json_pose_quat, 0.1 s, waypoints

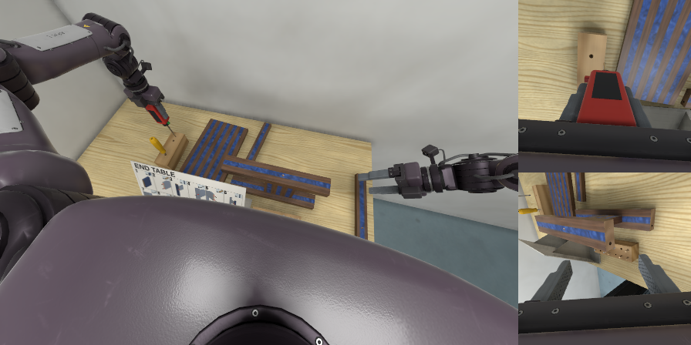R 384 -255 305, 0 71 -71, 0 -71 -71, 86. L 508 536 261, 0 -2 -100, 3 -100 2, 42. Base. Camera 115 17 791, 42 11 -90, 25 -97 0
{"right": {"position": [0.384, -0.255, 0.305], "rotation": [0.382, -0.924, -0.002, 0.001], "gripper": 0.086}, "left": {"position": [0.508, 0.536, 0.261], "rotation": [0.009, 1.000, 0.015, -0.002], "gripper": 0.042}, "base": [0.000, 0.000, 0.000]}

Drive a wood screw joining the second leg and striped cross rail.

{"right": {"position": [0.384, -0.255, 0.304], "gripper": 0.087}, "left": {"position": [0.495, 0.429, 0.301], "rotation": [0.055, 0.998, 0.015, 0.015], "gripper": 0.032}, "base": [0.000, 0.000, 0.001]}
